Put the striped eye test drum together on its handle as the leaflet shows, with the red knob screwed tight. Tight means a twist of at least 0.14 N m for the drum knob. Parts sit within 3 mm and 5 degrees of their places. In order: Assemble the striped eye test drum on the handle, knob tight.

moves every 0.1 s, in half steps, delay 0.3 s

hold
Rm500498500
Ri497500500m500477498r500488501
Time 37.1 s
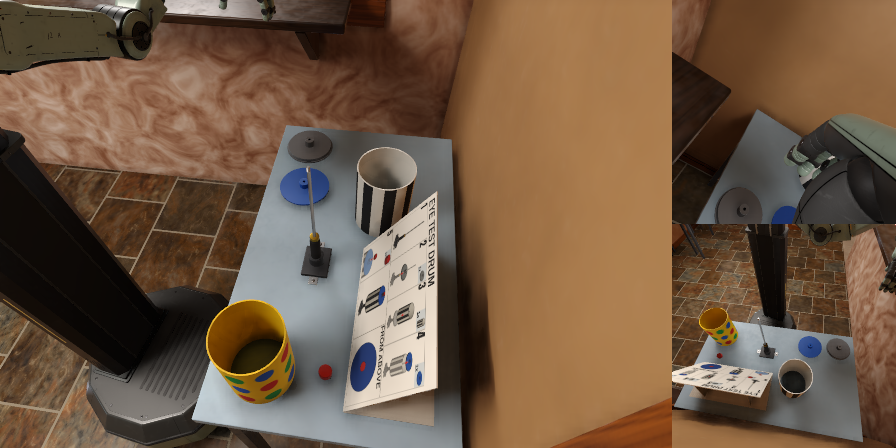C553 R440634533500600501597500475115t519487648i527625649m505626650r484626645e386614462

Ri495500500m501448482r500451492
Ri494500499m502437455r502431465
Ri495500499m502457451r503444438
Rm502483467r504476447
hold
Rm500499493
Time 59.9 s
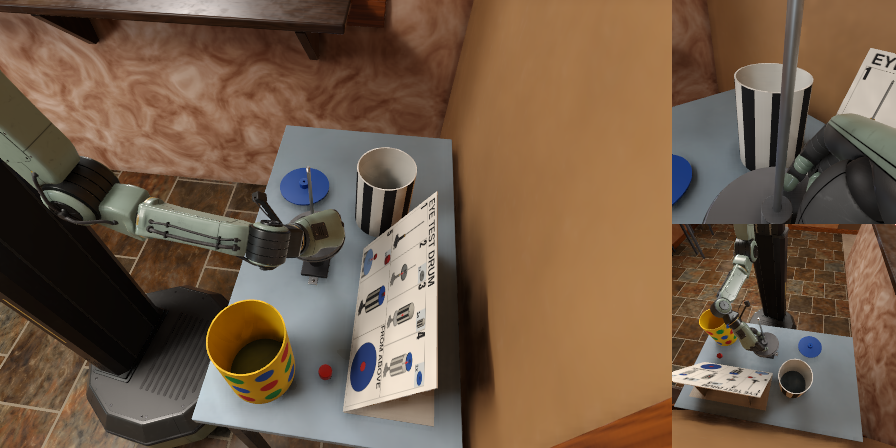C553 R487699395482586547593500536019t521530648i521585649m508553586r487548577e387638372

R506462488t498483502i497516503m500501504r500500506
R505460487i498510501m500502504
Rt500497500i500501500m500500503
Rt500503499i500498499
hold
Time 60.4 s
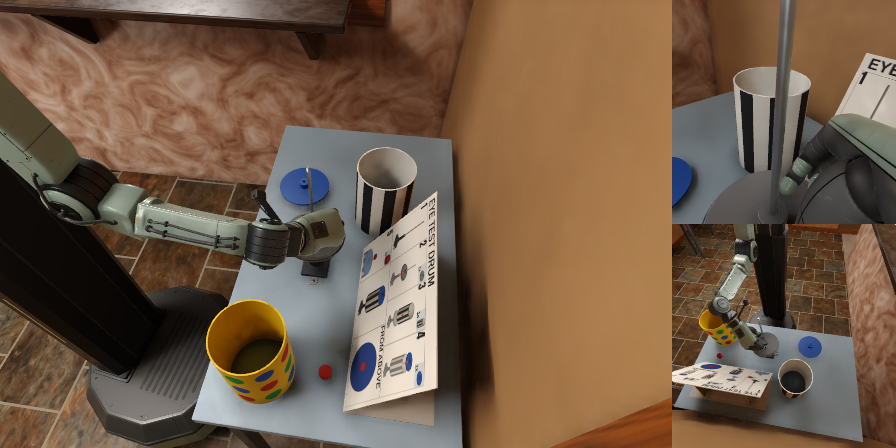C553 R488694393482586547593500536034t519520649i519593651m508553587r487548579e387638371

Rt500502500i500499500m500500501
R500500500t500496501i500507500m500501504
Rt500476501i500524497m499509519r499501512
Rt498458494i501542489m496545543r497521541
Rt500449482i507547482m496586536r496571552
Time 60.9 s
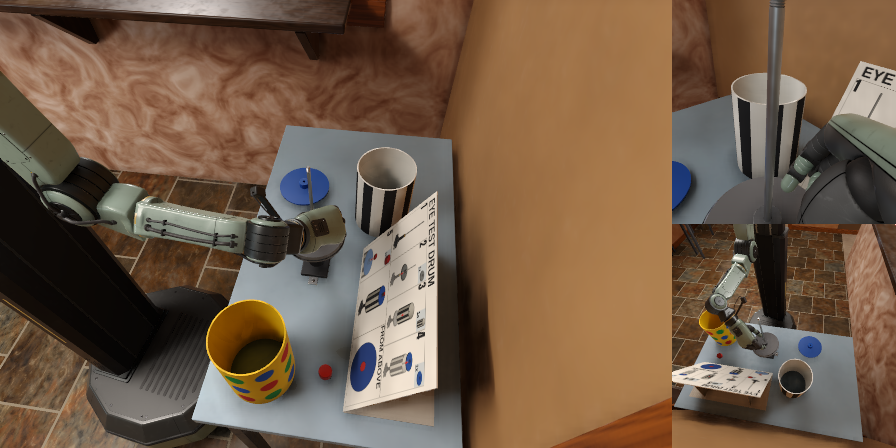C553 R488692393482586547593500536032t519521649i519592650m508553589r487548580e387638371

Rt500462480i508537481m498588512r497601525
Rt499479484i506520487m502554492r500578498
Rt501492492i502508493m502521491r502532490
Rt501497496m501506497r501512493
Rt501498497i500501499
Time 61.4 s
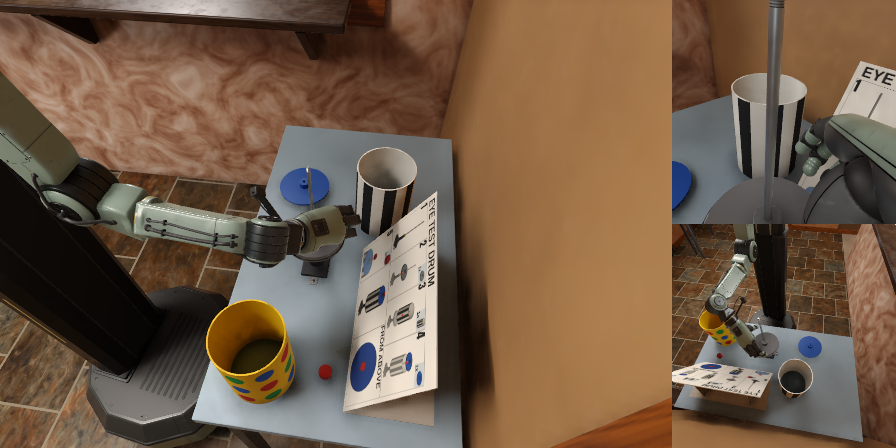C553 R488692393482586547593500536115t519462632i526650630m504645632r482635633e388638371

hold
hold
R500488500
R500472500
R501454498
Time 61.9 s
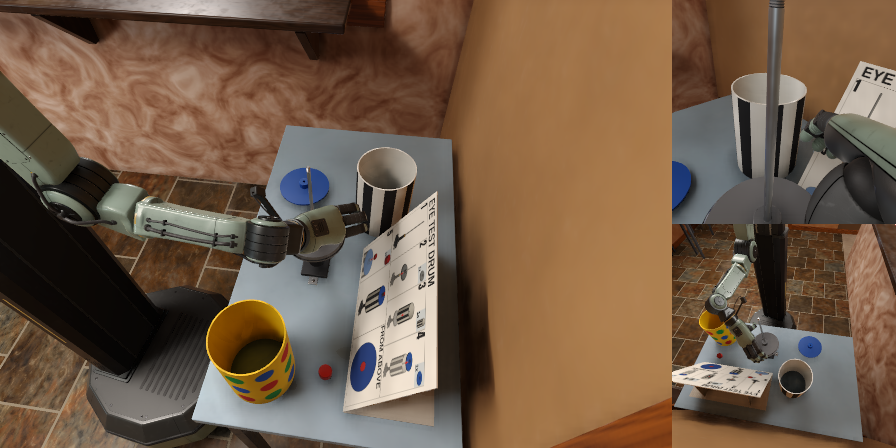C553 R488692393482586547593500536115t519456626i527655626m505656627r484656622e387638371

R501440498
R501422498
R501410498
R504404497
R504402497
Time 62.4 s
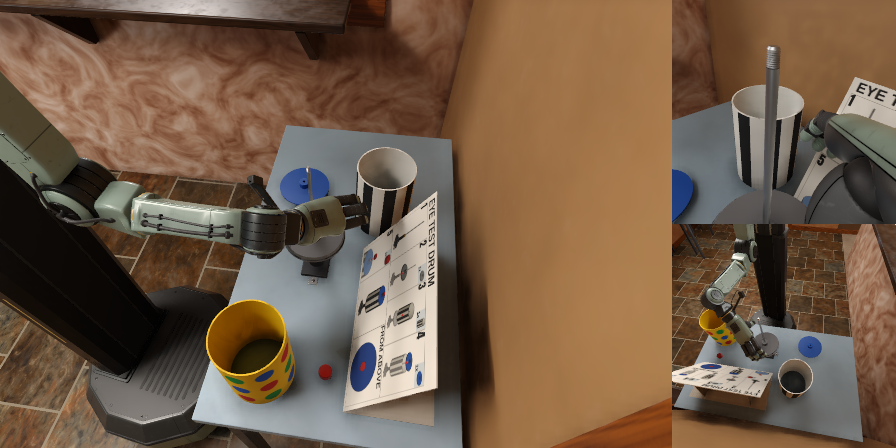C553 R488681393482586547593500536115t519456625i527655626m505656627r484656622e387638371

R501402498
R501402498
R502402496
R504404497
R507418504502504501500
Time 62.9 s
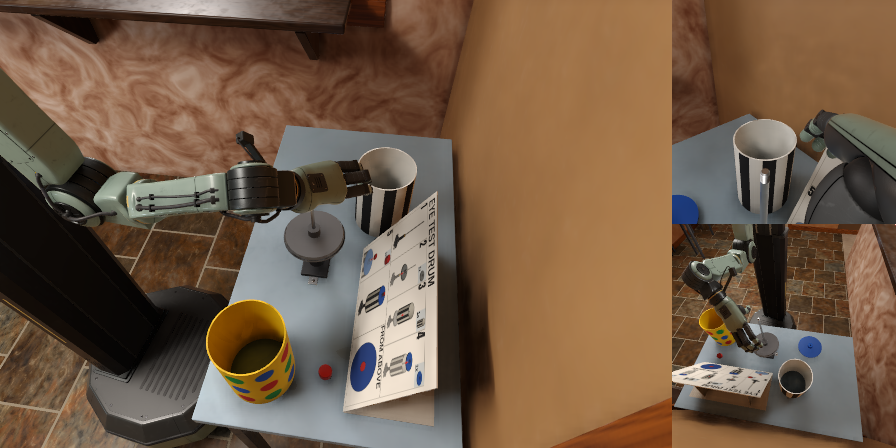C553 R488654392482586547593500536115t519456625i527655626m505656627r484656622e393636370

R512434511503510499500
R520460519504518500500
R524482528507524499500
R527498534510530498500
R530504538510534498500
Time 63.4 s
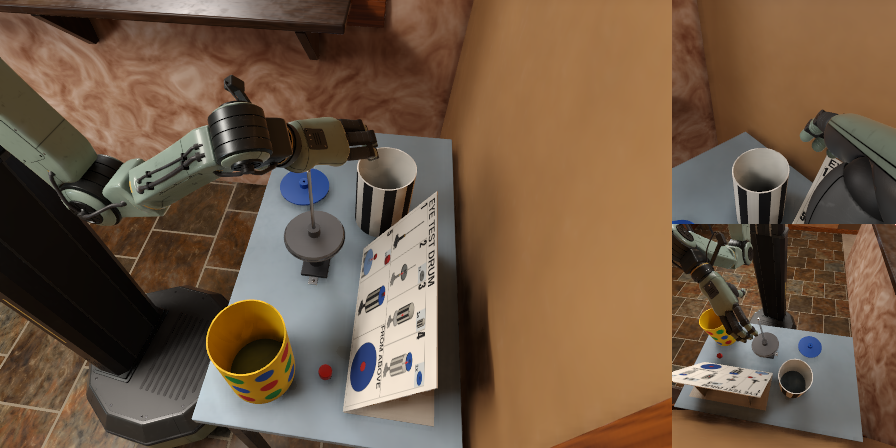C553 R491631393486586549595499530115t519456625i527655626m505656627r484657622e400633369

R532506539508534497500
R532508539508534497500
R533508537508534497500
R531508536506534496500
R530506538506536496500
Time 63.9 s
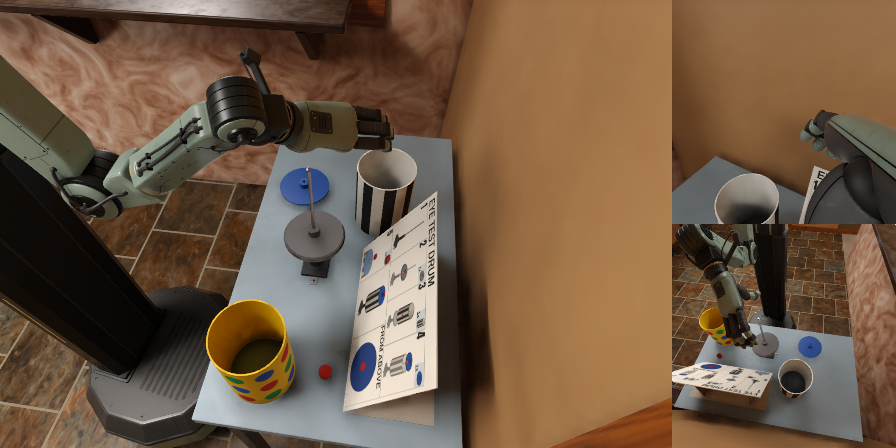C553 R500631403502582558600497501115t519456625i527655626m505656627r484657622e395635375

R532506539508536497500
R531508540508534497500
R531508540508534497500
R532508539506534496500
R532506539506534496500
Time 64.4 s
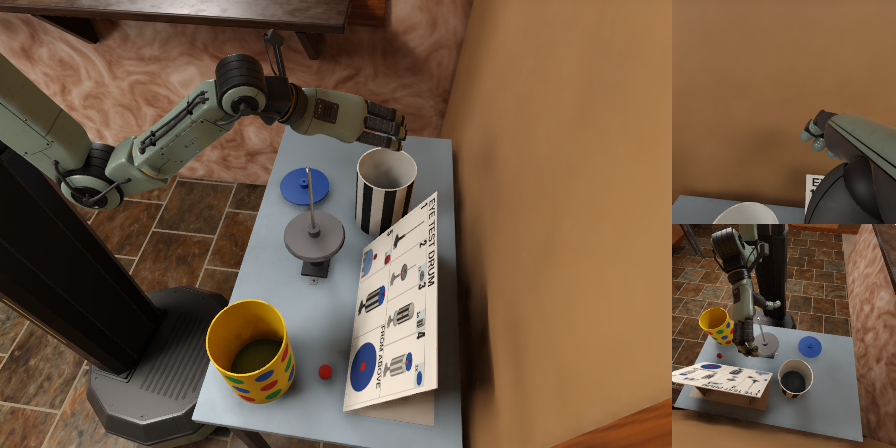C553 R509632413523577559595497468115t519456625i527655626m505656627r484657622e392636381

R531508540508534497500
R531512540508532497500
R529526535506530496500
R529544531505528496500
R527566527505524496500
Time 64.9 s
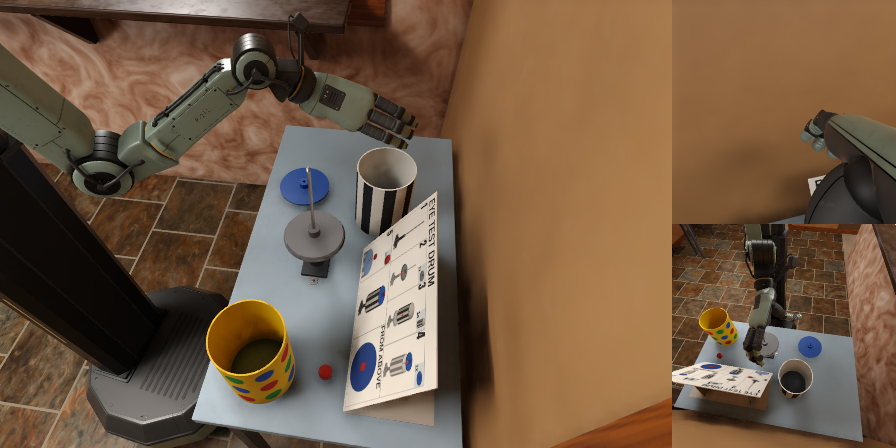C553 R520635425545572553577499436115t519456625i527655626m505656627r484657622e395635389

R524584523505520494500
R523592521505518494500
R523592521503518495500
R520584519502516496500
R516572517502514496500
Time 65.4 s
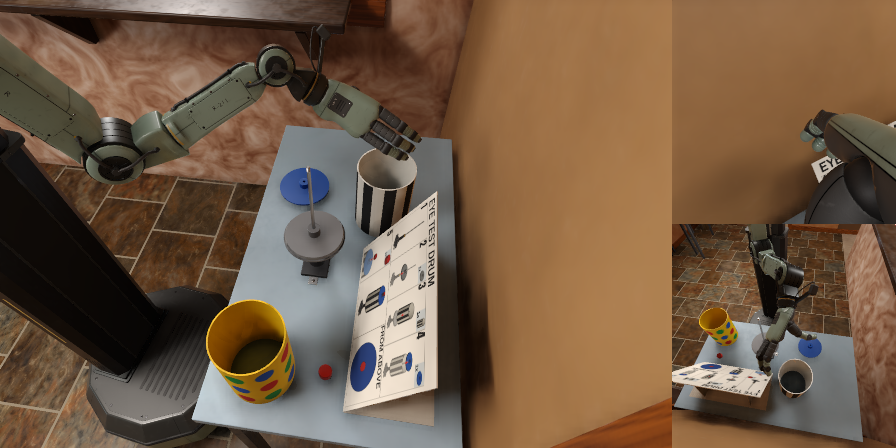C553 R527651431558567546562499422115t519456625i527655626m505656627r484657622e396634394

R514554512502512496500
R510538507503508499500
R505520503503504499500
R501508498500502500500
hold
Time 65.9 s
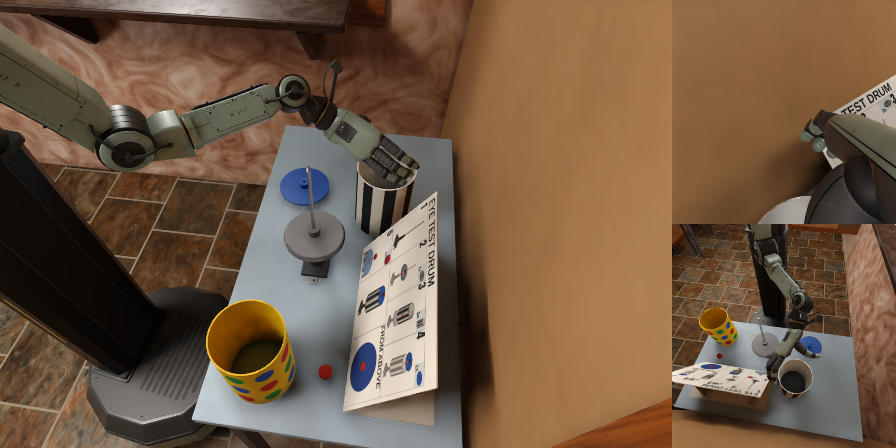C553 R533671436566564539551499414115t519456625i527655626m505656627r484656622e402630400

hold
hold
R500500500t500502502i501498504m500499501r500499501
Rt502509509i502492510m501494506r499487507
Rt503518516i503480518m502484515r499431509
Rt500524517i502474518m502476519r502401477
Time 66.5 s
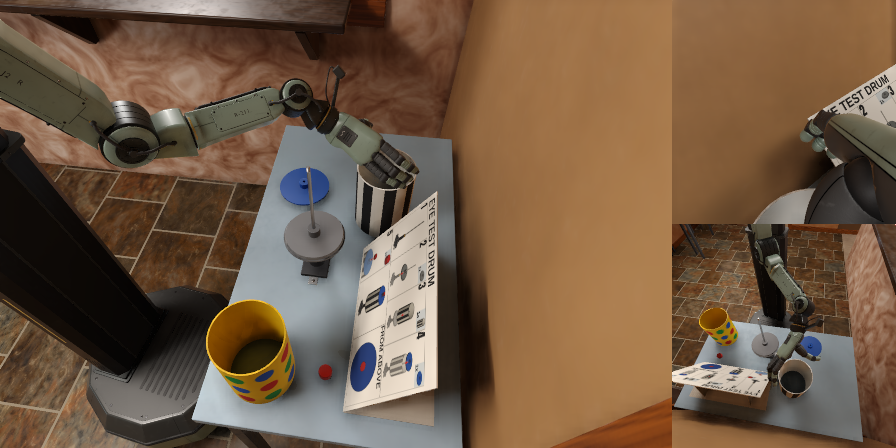C553 R533672436567564538550499414115t519457627i528654628m505655628r484655623e402630400

Rt500521512m502483513r504420449
Rt501512506i501488506m501486508
Rt500506503i500496502r501494482
Rt499502501r500499493
Rt498502500i500496501m500497500
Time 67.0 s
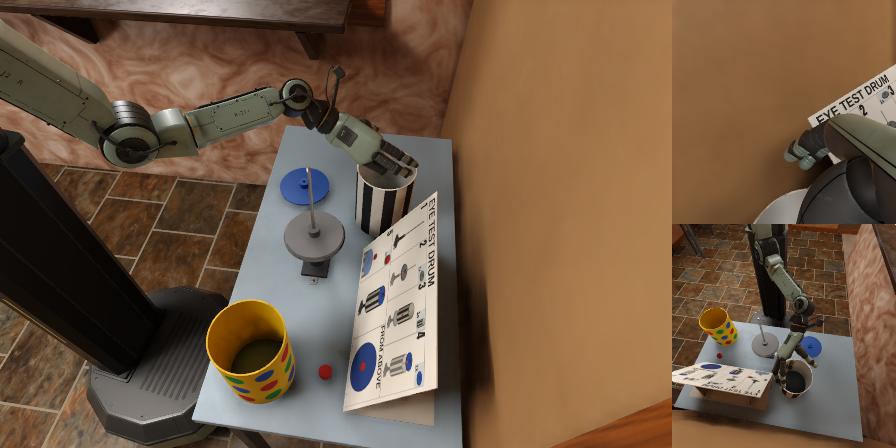C553 R533672436567564538550499414115t521485647i531627648m508630648r486549587e402630400

R499500497t499504501i500493501m500495500
R501502494500502500500t499507501i500491500m500492500
R503504490499504502500t500509501i500491500m500490500
R502504487499506502500t500510500i500490500m500490500
R502504483499506502500t500510500i500490500m500490500
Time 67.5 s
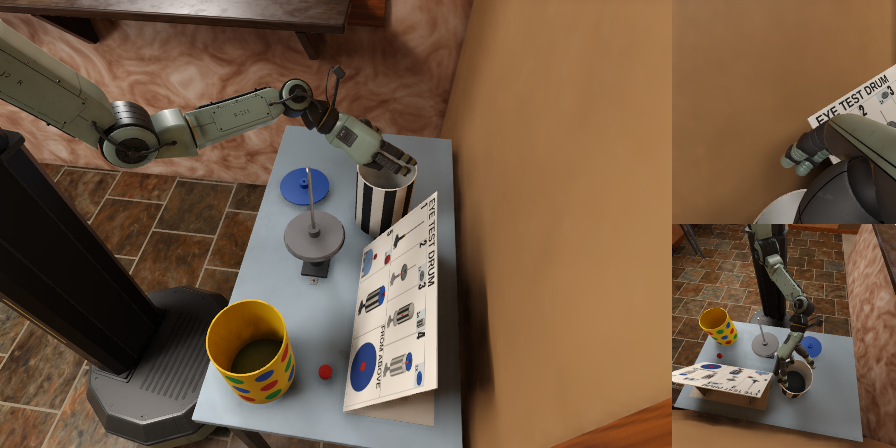C553 R533673435567564538550499413109t520491648i530617650m508621650r486548580e402630400

R503504481499506502500t500511500i500490500m500490500
R503506481499506502500t500511500i500490500m500489500
R501506480499508502500t500511500i500490500m500489500
R501506480498508504500t500511500i500489500m500489500
R503506481498508504500t500510500i500489500m500490500
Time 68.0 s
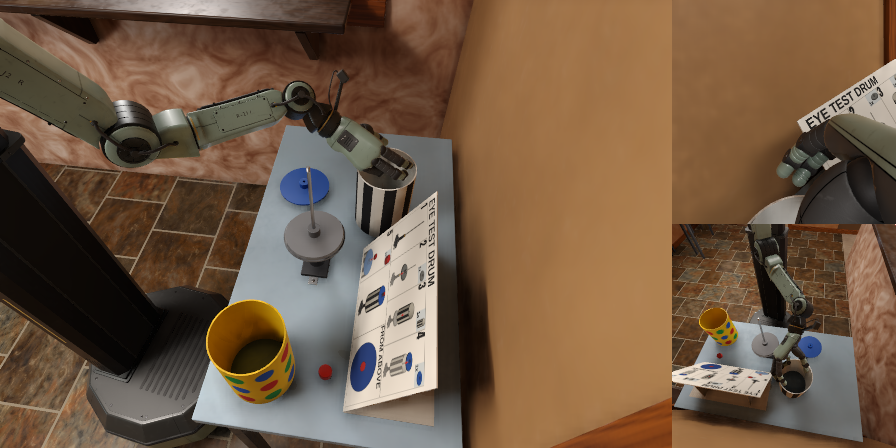C553 R533674431568566534545499411075t520508649i530601650m508604650r486548580e403630400

R504508479499508502500t500509500i500489500m500490500
R502508479499506502500t500509500i500495500m500490500
R502506479498506504500t500509500i500495500m500495500
R501506480498508504500t500503500i500496500m500495500
R501506480499508502500t500503500m500496500
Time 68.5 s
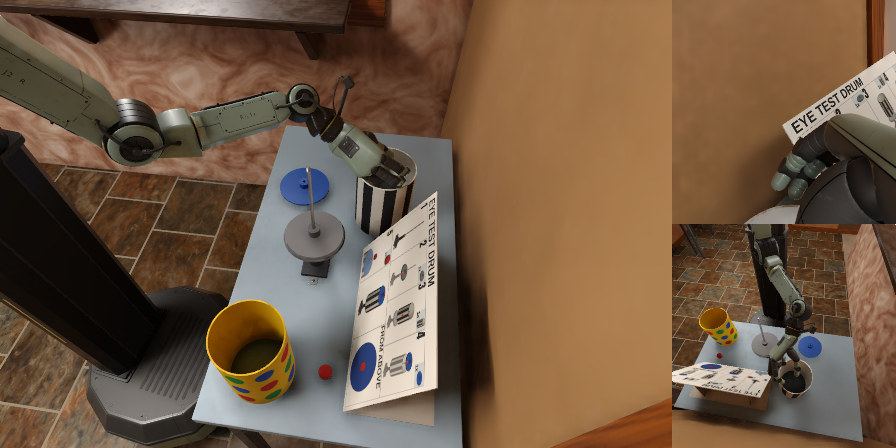C553 R534676425568567528539499408042t520524649i530584650m508586650r486548580e405629400

R504506479499508502500m500499500
R505506482499506502500t500509498i500496499m500497499r500500498
R503504486499506502500t500502500i501500500m500499500r501500500
R501504489499504502500t500502500i500499500m500498500
R500502491499502502500t500498501i500502501m500501501r500500501
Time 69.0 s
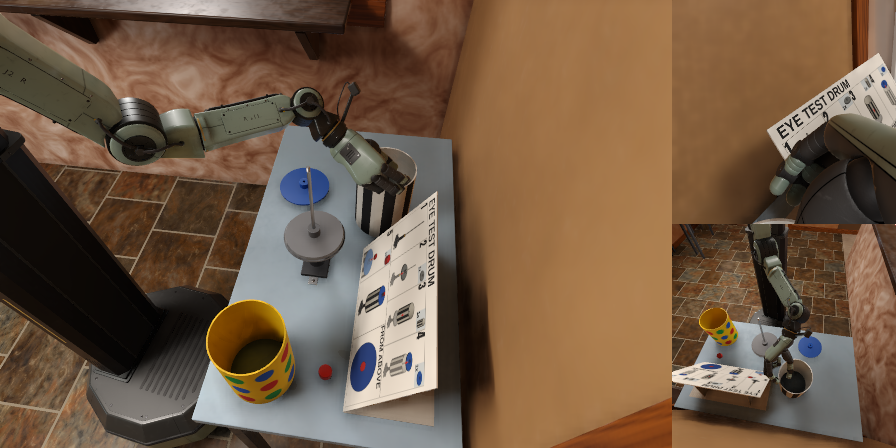C553 R535678419569569523532499405030t520532648i530580650m508581650r486548579e407628399

R500502496499502502500i500501500
hold
R500500500
hold
hold
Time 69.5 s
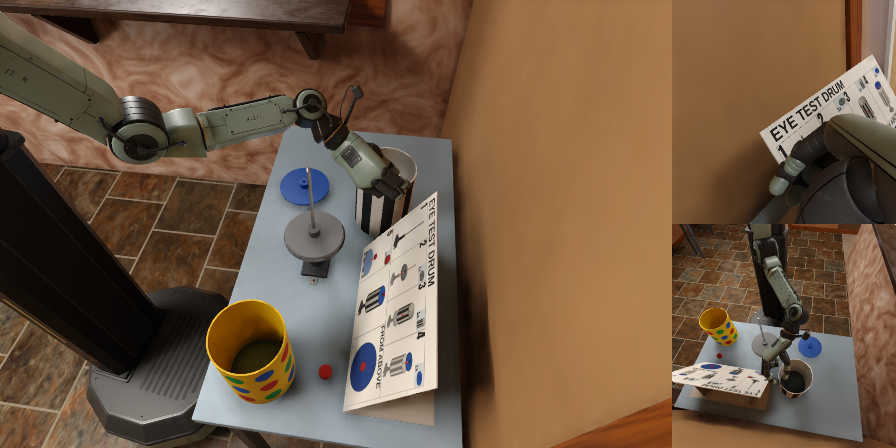C553 R535679417568570520530499405030t519532649i531580650m508581650r486548580e408627400

R500506500t500502500i500499500m500498500
R500514500
R500522500t501508498i500496499m500496498r500500499
R500526500t500501500i500499500m500499500r500500501
R500534500t500505499i500498500m500497499r500500499
R498538499t500508498i499496499m500496499r500500496
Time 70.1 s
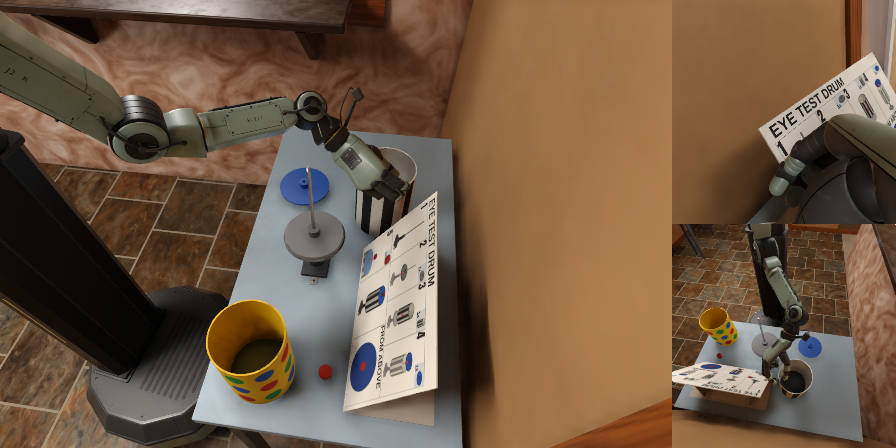C553 R535683417568570520530499405022t520537648i531578649m508578649r486548579e409627400

R500534500t500498500i500499500m501500500r500500501
R500530500r500500502
R500522500i500502501
R500516500
Ri500501500
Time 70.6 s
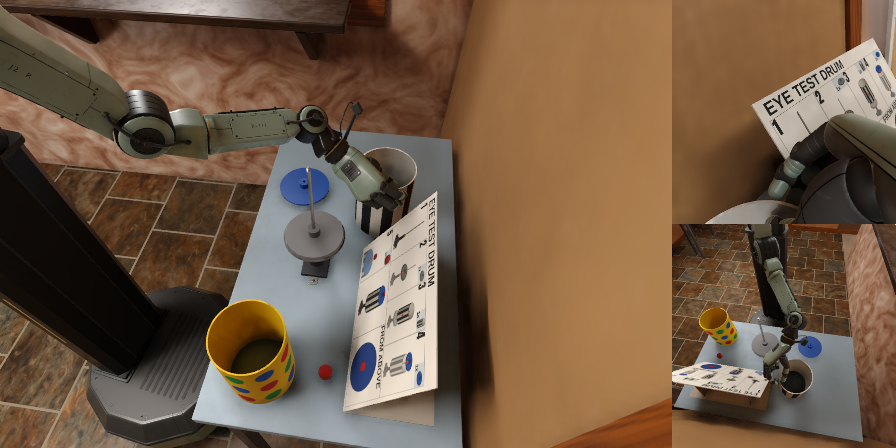C553 R535691417568570520530499405020t520537648i531576650m508577649r486548579e412625401

R498502499
hold
hold
Ri500499500m500499500
Rt500503500i500495500m500496500
